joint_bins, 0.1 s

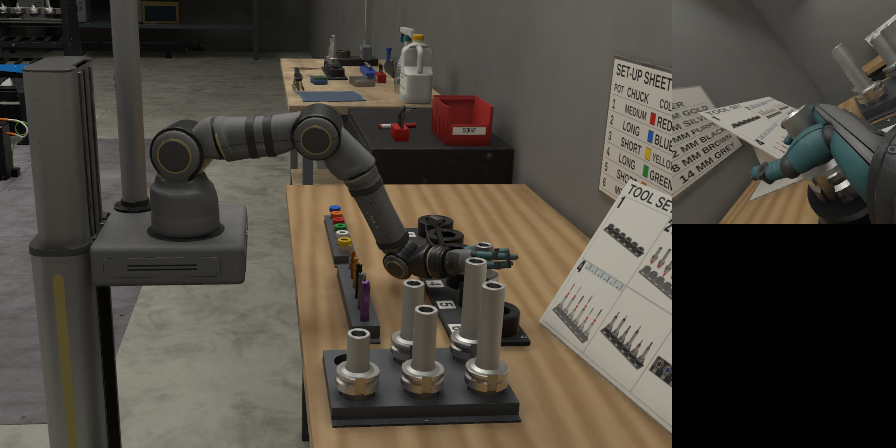R joints 13 73 10 82 30 -83 59, 661 -152 105, 99 -11 4, -11 -97 23, 56, tips 20 0 105, 18 79 105, 4 56 100. Torso joints 573. Base. Camera 211 -1543 616, 9 95 -30, 100 -9 2

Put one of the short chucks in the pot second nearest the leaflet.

128 128 128 128 128 128 128 200 128 128 128 128 128 128 128 133 128 128 128 128 128
